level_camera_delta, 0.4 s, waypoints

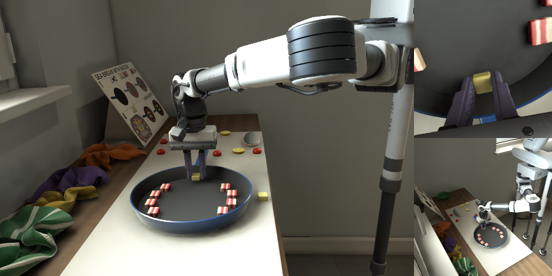R -48 351 776, 0 100 0, -99 0 11, 21. Base. Camera 391, -2 31 95, 100 6 0

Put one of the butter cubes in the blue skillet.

R500509500500499500516 B500500500
